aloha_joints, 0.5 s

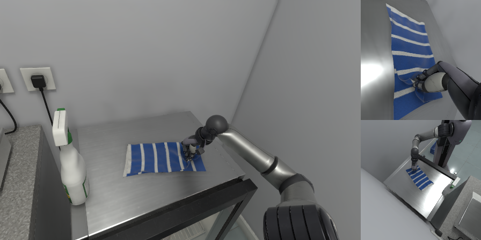R joints 138 129 59 118 -119 -86 16, 310 -465 901, -18 8 -98, 90 -39 -20, 0, tips 12 35 105, 19 43 106, 3 39 106, -11 39 102. Torso joints 755. Camera 262 38 1433, 17 -79 -58, -94 -31 15
[2.409, 2.244, 1.022, 2.055, -2.072, -1.496, 0.273, 0.00, 0.012, 0.035, 0.105, 0.019, 0.043, 0.106, 0.003, 0.039, 0.106, -0.011, 0.039, 0.102, 0.755]

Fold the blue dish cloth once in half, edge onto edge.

[2.368, 2.318, 1.091, 2.130, -2.063, -1.530, 0.252, 0.43, 0.013, 0.016, 0.104, 0.018, 0.063, 0.105, 0.003, 0.062, 0.105, -0.010, 0.062, 0.103, 0.755]
